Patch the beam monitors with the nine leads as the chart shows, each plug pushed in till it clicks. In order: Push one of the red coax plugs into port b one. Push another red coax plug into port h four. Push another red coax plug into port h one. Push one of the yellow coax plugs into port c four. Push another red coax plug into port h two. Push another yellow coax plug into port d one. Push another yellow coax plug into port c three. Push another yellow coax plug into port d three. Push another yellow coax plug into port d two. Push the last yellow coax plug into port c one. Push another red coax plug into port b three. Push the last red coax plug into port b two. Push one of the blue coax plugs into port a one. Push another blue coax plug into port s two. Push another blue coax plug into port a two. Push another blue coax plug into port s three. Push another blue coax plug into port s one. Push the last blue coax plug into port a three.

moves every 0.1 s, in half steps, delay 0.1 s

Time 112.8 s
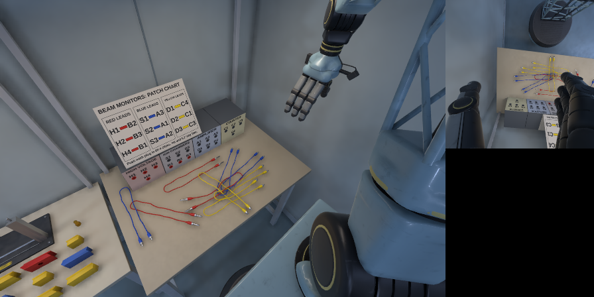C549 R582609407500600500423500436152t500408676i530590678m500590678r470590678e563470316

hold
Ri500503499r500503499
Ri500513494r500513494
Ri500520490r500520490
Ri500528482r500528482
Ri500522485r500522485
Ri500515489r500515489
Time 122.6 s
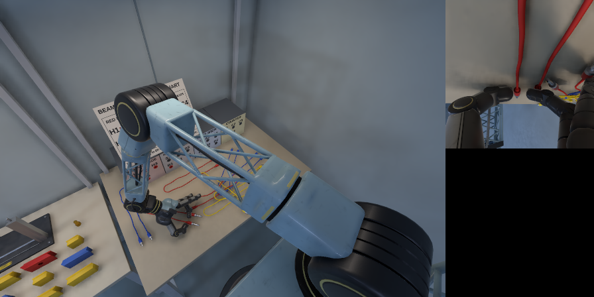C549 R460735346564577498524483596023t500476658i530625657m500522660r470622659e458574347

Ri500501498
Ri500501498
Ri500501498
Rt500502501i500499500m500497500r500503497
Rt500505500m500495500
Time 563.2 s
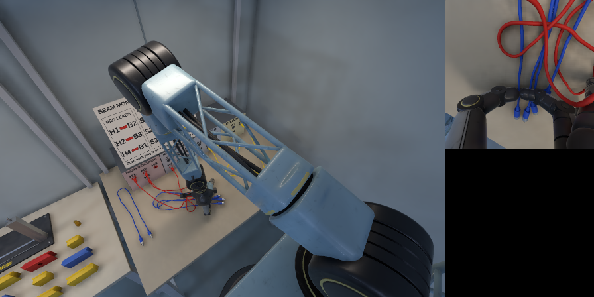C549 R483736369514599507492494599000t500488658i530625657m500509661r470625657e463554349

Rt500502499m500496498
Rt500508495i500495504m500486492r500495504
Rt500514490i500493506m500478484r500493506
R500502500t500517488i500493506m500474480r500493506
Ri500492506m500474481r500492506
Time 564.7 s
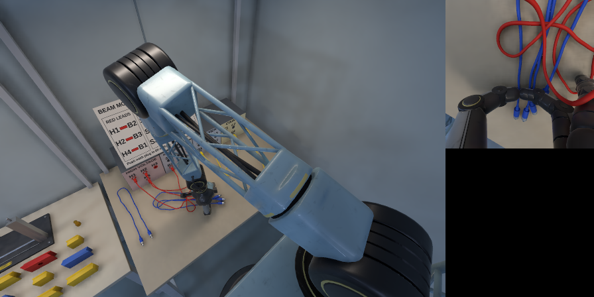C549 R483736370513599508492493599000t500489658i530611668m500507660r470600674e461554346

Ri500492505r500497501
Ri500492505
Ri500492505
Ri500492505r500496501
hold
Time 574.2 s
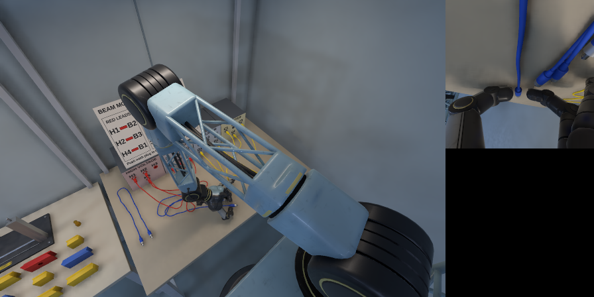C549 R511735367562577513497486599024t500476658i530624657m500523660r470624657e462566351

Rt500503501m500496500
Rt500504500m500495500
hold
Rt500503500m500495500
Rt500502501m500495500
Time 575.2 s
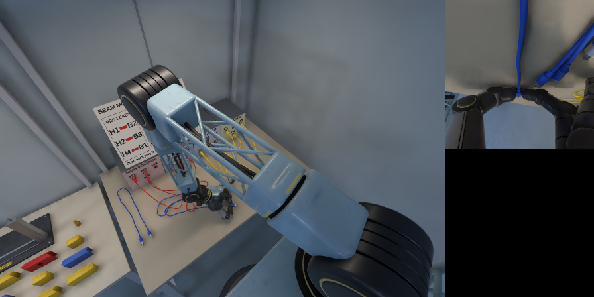C549 R511735367562577513497486599007t500482657i530624657m500513661r470624657e462567351

Rt500508496i500493506m500484490r500495504
Rt500513492m500476484r500493506
Rt500514492i500492506m500476484r500493506
Rt500515491i500492506m500474483r500492506
Ri500492506r500492506
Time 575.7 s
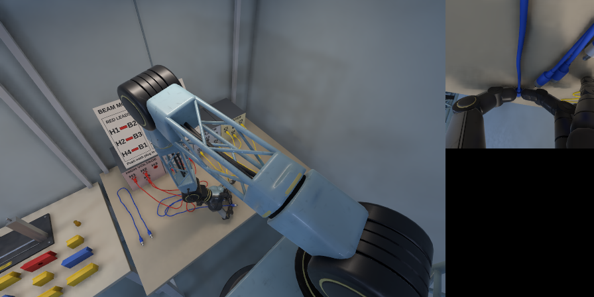C549 R511735367562577513497486599007t500483657i530618663m500512660r470618663e461567351

Ri500492506r500492506
Ri500492505r500492505
hold
Ri500492505r500497502
Ri500499501r500499500
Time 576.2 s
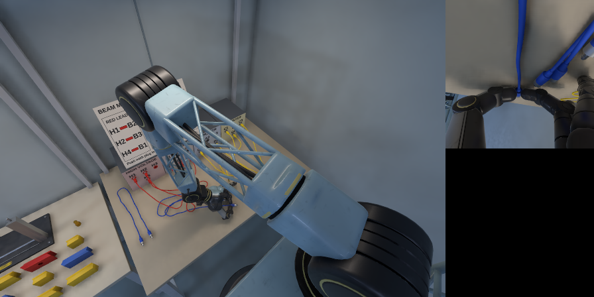C549 R511735367562577514497485599006t500482657i530614665m500512661r470606671e461567350

R501504501499500499500i500512490r500512491
Ri500513489r500513491
Ri500513488r500514490
Rr500512490
Ri500501499r500506495
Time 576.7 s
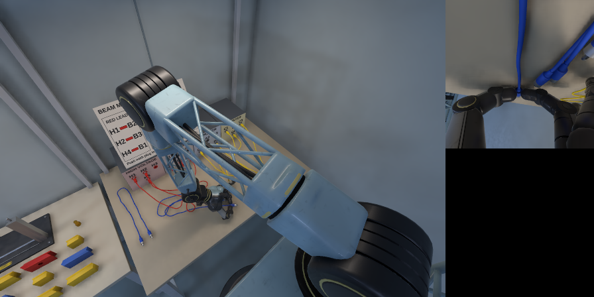C549 R511735367563577514497485599006t500483657i530627654m500512661r470620661e461567350

Ri500499502r500505495
Rr500505495
hold
hold
hold
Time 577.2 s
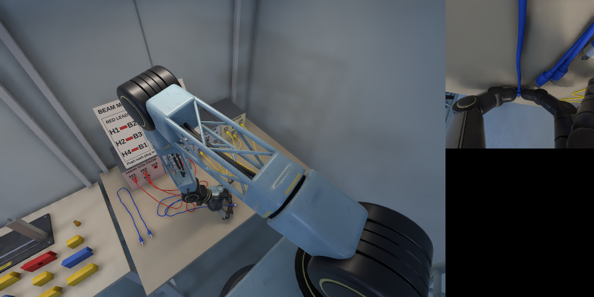C549 R511735367563577513497485599006t500483657i530626656m500512661r470627655e461567350

hold
R501500501
R500476500
R500446500501498499500
R493404499500494492500
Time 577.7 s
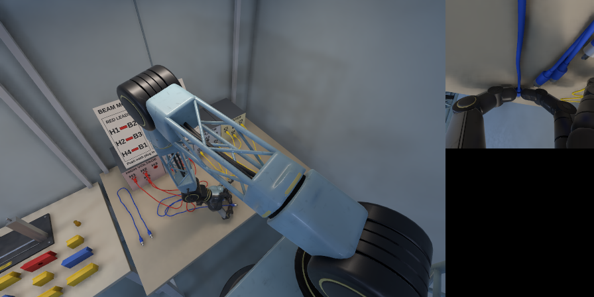C549 R511732367563577514497485599006t500482657i530626656m500512661r470627654e462562350

R490378496498488482500e507406473
R484362499498482470500e497410458
R483356500498476462500e487426445
R479356499501474453500e476440431
R479358496504470450500e466454418
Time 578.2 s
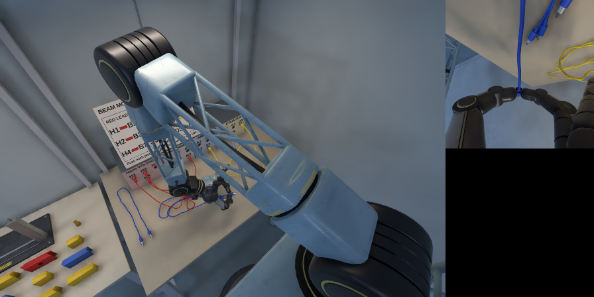C549 R508700367574563523479488597006t500482657i530626656m500512661r470627654e461540338

R470360493507466448500e457470407
R459360490512464448500e453476397
R448366488517462449500e451484387
R442370485520460452500e456488386
R435374478521460456500e464486386
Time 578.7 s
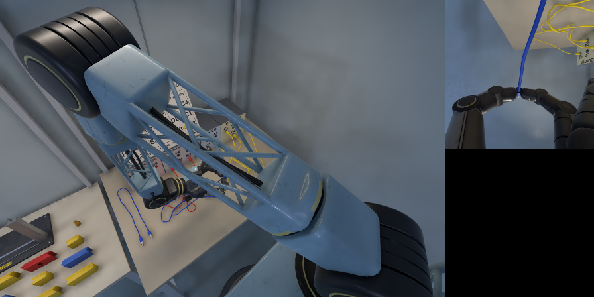C549 R497662365580523555445496583006t500482658i530626656m500512661r470627654e451531313

R428374474522458460500e474478387
R426376469520458469500e491462393
R426376466517460477500e509442402
R428378462510464487500e532420414
R428380459506466494500e552408422
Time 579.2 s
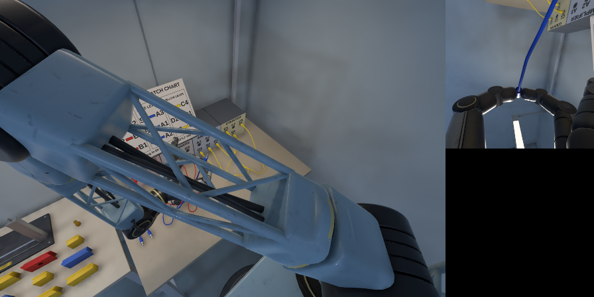C549 R480633359562499579421500562006t500482658i530626656m500512661r470627654e453517288

R425380457503468497500e565402432
R423378458503472497500e573406443
R425376459503480497500e576412454
R431378462501490499500e575424464
R439376468
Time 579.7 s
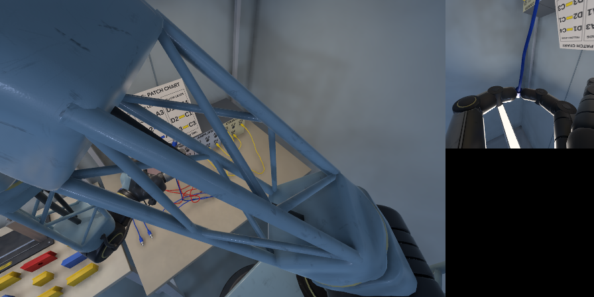C549 R461602349542497591409501542006t500482658i530626656m500512661r470627654e472493275

R449374475
R462376482
R472384483
R482396487503498500500
R487406493
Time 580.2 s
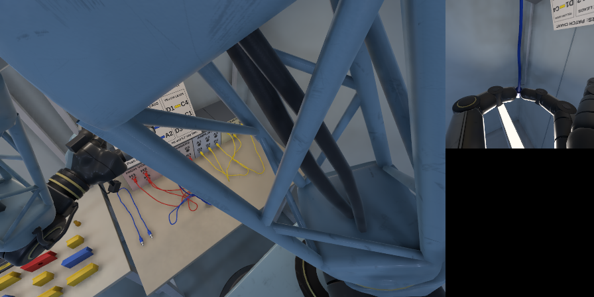C549 R450570343541498591409500542006t500482658i530626656m500512661r470627654e490479272

R493416499
R497426500
R500438500
R501448499
R501458499
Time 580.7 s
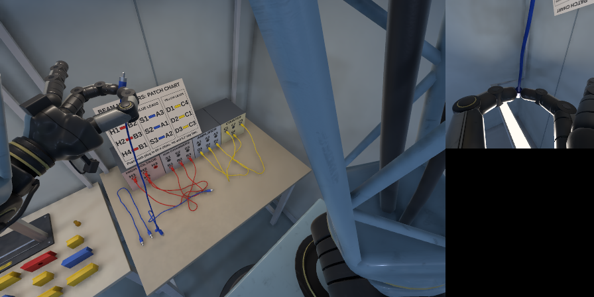C549 R449552342541497591409500541006t500482658i530626656m500512661r470627654e502473272

R501470499
R501482499
hold
hold
hold
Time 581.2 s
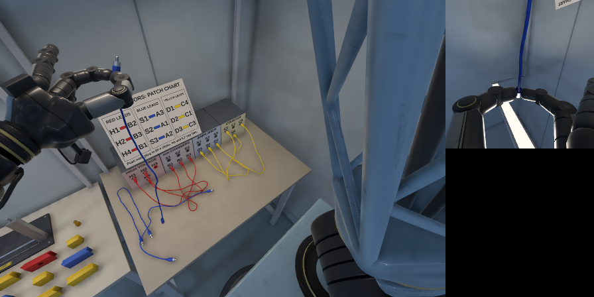C549 R450548342541497591409500541006t500482658i530626656m500512661r470627654e505471272

hold
R501500501
hold
hold
hold
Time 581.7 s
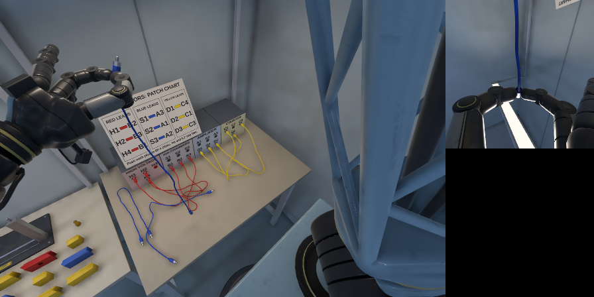C549 R450548342541497591409500541006t500482658i530626656m500512661r470627654e505471272

hold
hold
hold
hold
hold
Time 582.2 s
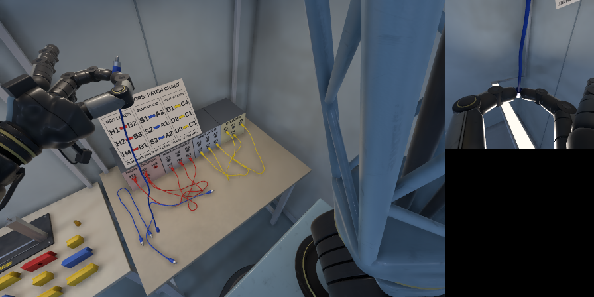C549 R450548342541497591409500541006t500482658i530626656m500512661r470627654e505471272

hold
hold
hold
hold
hold
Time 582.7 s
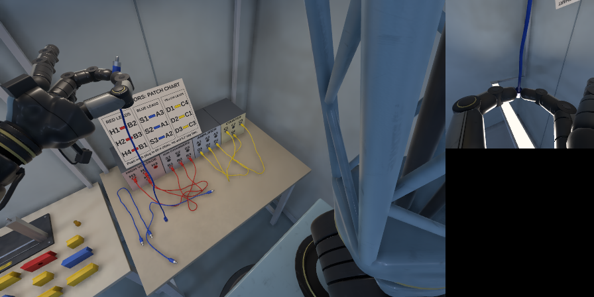C549 R450548342541497591409500541006t500482658i530626656m500512661r470627654e505471272

hold
hold
hold
hold
hold
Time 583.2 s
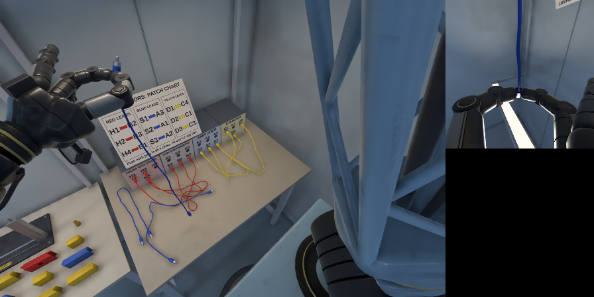C549 R450548342541497591409500541006t500482658i530626656m500512661r470627654e505471272

hold
hold
hold
hold
hold
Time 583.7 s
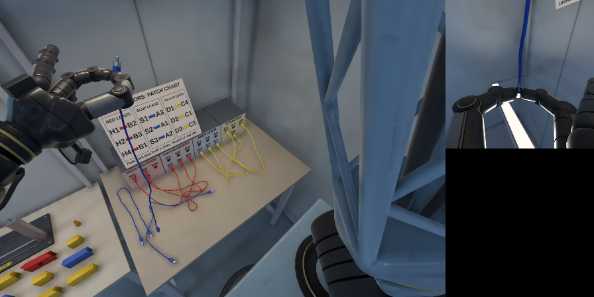C549 R450548342541497591409500541006t500482658i530626656m500512661r470627654e505471272

hold
hold
hold
hold
hold
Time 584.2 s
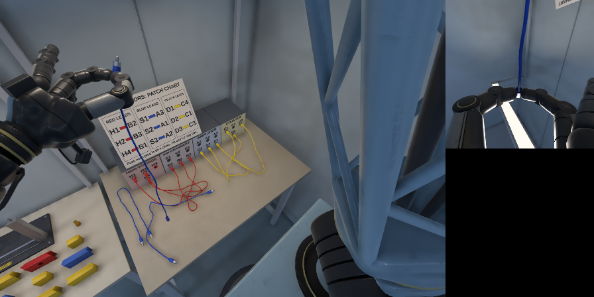C549 R450548342541497591409500541006t500482658i530626656m500512661r470627654e505471272

hold
hold
hold
hold
hold
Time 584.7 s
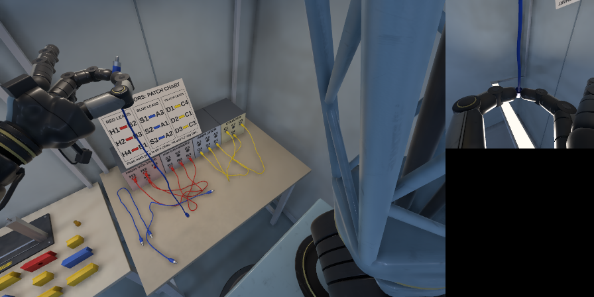C549 R450548342541497591409500541006t500482658i530626656m500512661r470627654e505471272

hold
hold
hold
hold
hold
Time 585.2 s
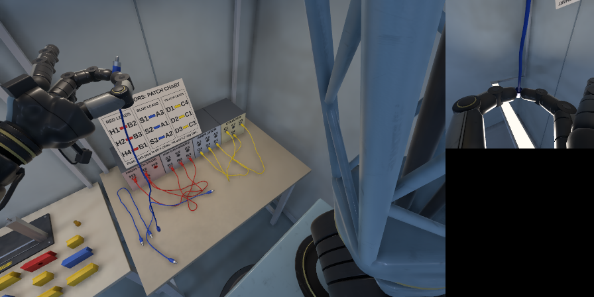C549 R450548342541497591409500541006t500482658i530626656m500512661r470627654e505471272

hold
hold
hold
hold
hold
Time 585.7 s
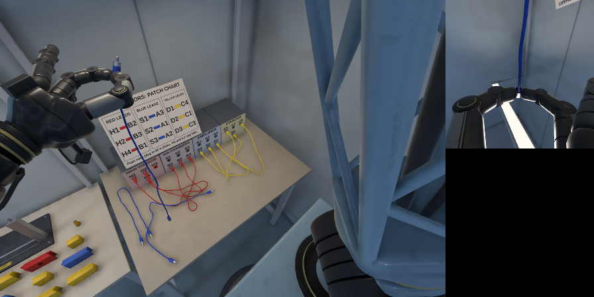C549 R450548342541497591409500541006t500482658i530626656m500512661r470627654e505471272

hold
hold
R506518514497500500500
R511536525496500501500
R514546531494500503500
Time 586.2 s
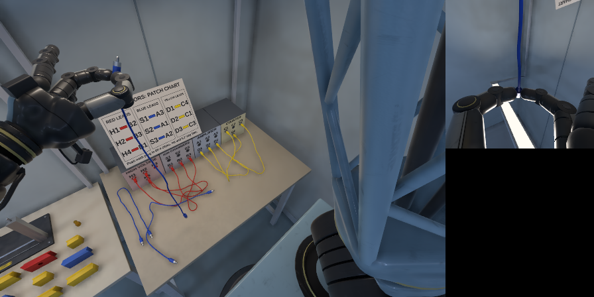C549 R451551345541498591409501541006t500482658i530626656m500512661r470627654e504472273

R513542530496498504500
R513540527494496506500
R511538525493494504500
R510536527493496504500e499502501
R513536527494496503500
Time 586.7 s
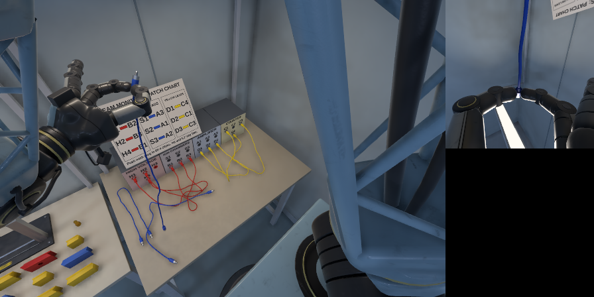C549 R453561351539503592408499539006t500482658i530626656m500512661r470627654e502473275

R514538525493494504500
R516540527490492504500
R516542530490492504500
R516542530492492506500
R513544530492492506500
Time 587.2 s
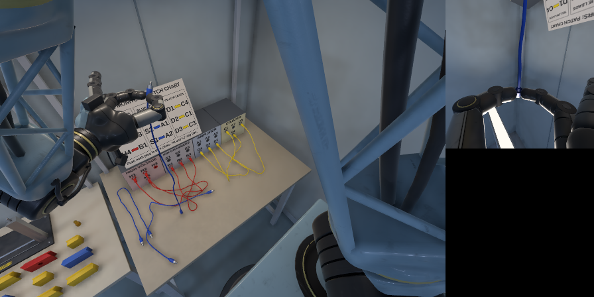C549 R457572359533510594406498534006t500482658i530626656m500512661r470627654e501473277

R513542530490492504500
R516540530490492504500
R519538530489490506500
R519540530489490506500
R516540530489490506500
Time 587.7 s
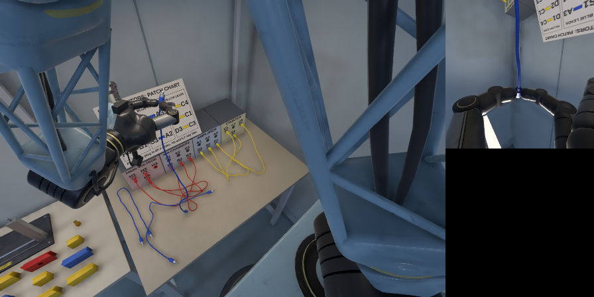C549 R460582366526518595404497527006t500482658i530626656m500512661r470627654e502473280

R514542531489490506500
R516548535487488504500
R527574558480482506500
R537600582472474509500
R541604586470470510500
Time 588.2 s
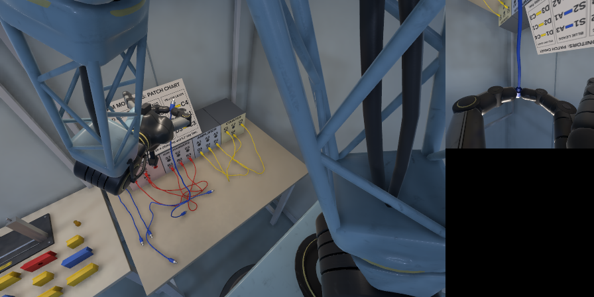C549 R466600379512533594401495514006t500482658i530626656m500512661r470627654e502474288

R540592576472470509500
R534582562472472506500
R531576556473476504500
R527574555476478504500
R526572554479478504500
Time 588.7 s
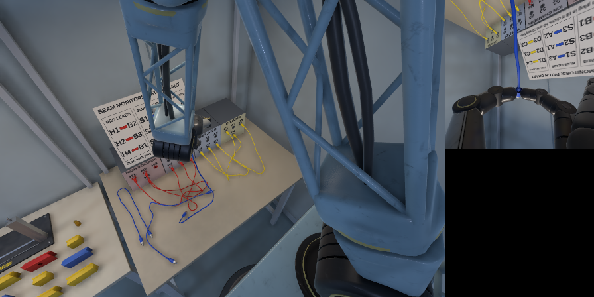C549 R473622396491553585401492495006t500482658i530626656m500512661r470627654e503477304

R524570549480476503500
R524566547482478502500
R523564548482478502500
R523564548482480502500e523530585
R521572547483478500500e527538592
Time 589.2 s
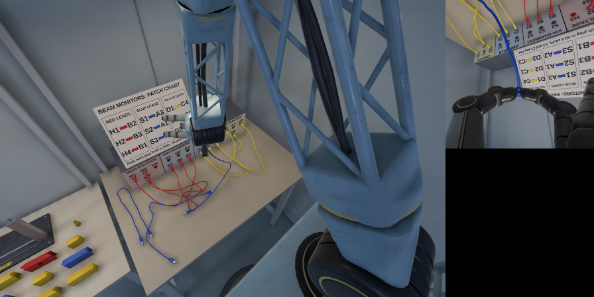C549 R478638407478564574403489480006t500482658i530626656m500512661r470627654e506484325

R519582544483478500500e533548603
R520592542482476499500
R520600542484476499500
R517616540484474499500
R513628535486472497500
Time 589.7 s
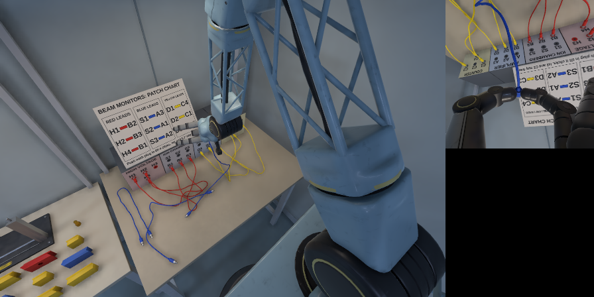C549 R484664418465574557409487462006t500482658i530626656m500512661r470627654e513500351

R509630531490474499500e539608614
R506626523496478501500
R500626520500480503500
R492628526500482503500
R483622537500484500500
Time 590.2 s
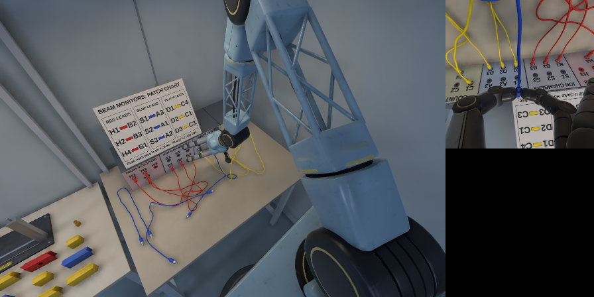C549 R484697424456577546417486446006t500482658i530626656m500512661r470627654e518529376

R469592554500488500500e506596548
R458558562
R461530557
R472518543
R486506523
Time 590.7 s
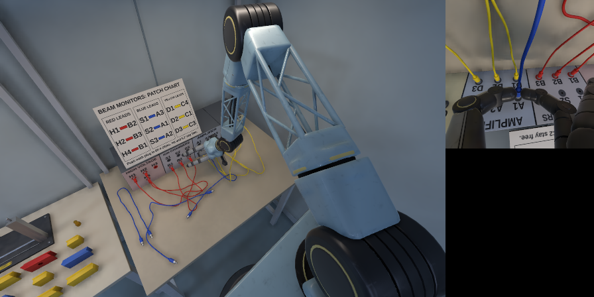C549 R477712436454577544420486441006t500482658i530626656m500512661r470627654e518546383

hold
hold
hold
hold
hold
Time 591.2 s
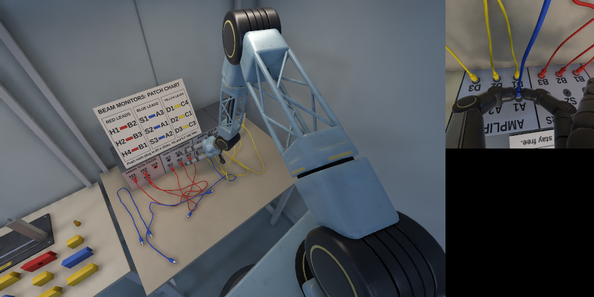C549 R476712438454577544420486441006t500482658i530626656m500512661r470627654e518546383

R500500500
hold
hold
hold
hold
R496500501
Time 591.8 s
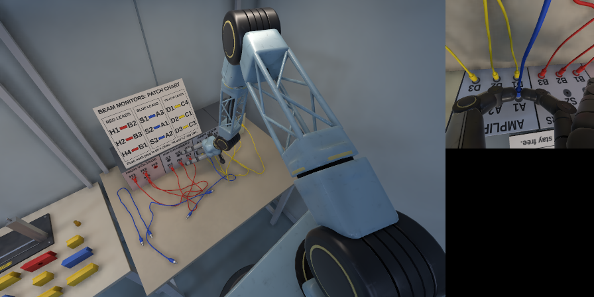C549 R476712438454577544420486441006t500482658i530626656m500512661r470627654e518546383

R492502506
R489502506
R490502504
R492502503
R492504503
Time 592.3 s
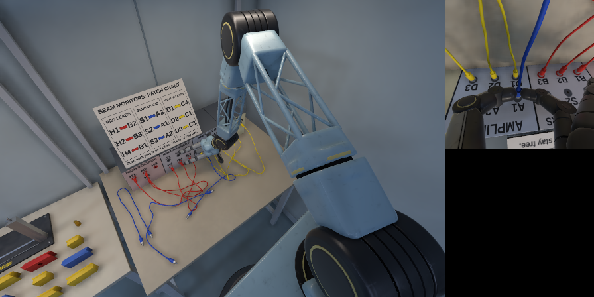C549 R473713440454577544420486441006t500482658i530626656m500512661r470627654e517547383

R492502506
R493502507
R494500509
R494500509
R494500509
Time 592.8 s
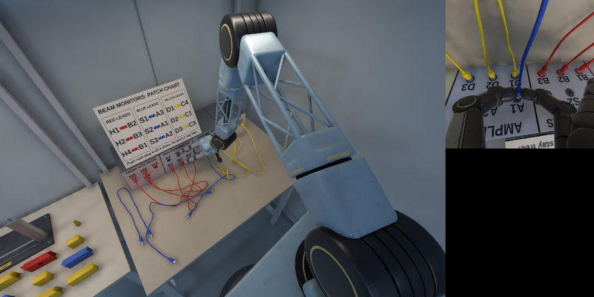C549 R472713441454577544420486441006t500482658i530626656m500512661r470627654e516548383

R496500507
R494496506
R493492507
R493490507
R493490510
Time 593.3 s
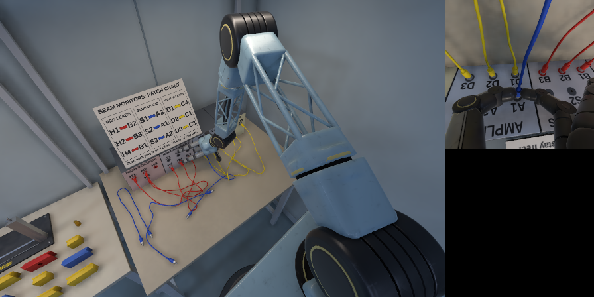C549 R471712443454577544420486442006t500482658i530626656m500512661r470627654e516548383

R490494510
R489496511501498501500
R487496513
R486496514
R485498516
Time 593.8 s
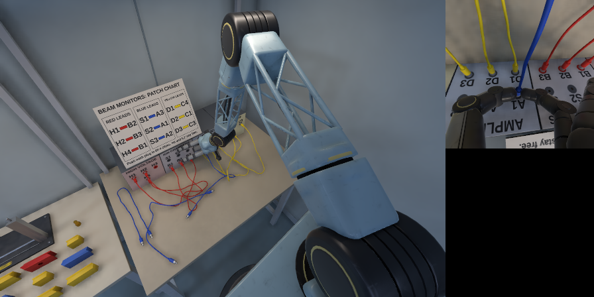C549 R470712444454577544420486441006t500482657i530626656m500512661r470627654e517547383

R485498513
R483498517
R499502501500500500500
R499500499r500498503
Rr500496504
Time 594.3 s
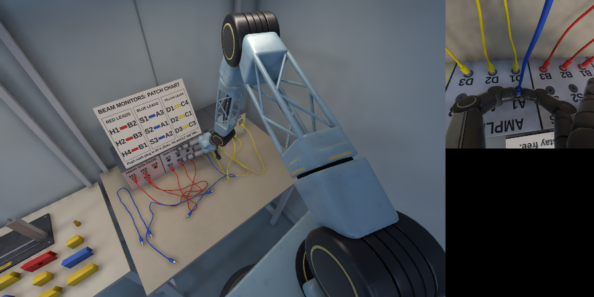C549 R470712444453577543421486441006t500482658i530626656m500511661r470628654e517548384

Rr500494506
hold
Rr500500499
Rm500476483r500502498
R497498497500502500500t500507496m500488493
Rt500499500m500499500r500501500
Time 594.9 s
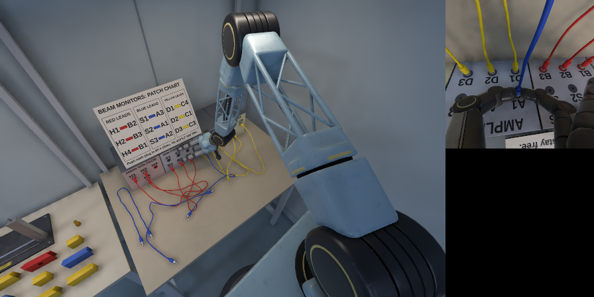C549 R470712444453577543421485440006t500482658i530626656m500511661r470627655e517548384

Rm500501500r500500501
R499498496t500499500
Rt500499500m500502500r500498502
R499500499t500498500m500503500r500499501
Rt500495499m500506500
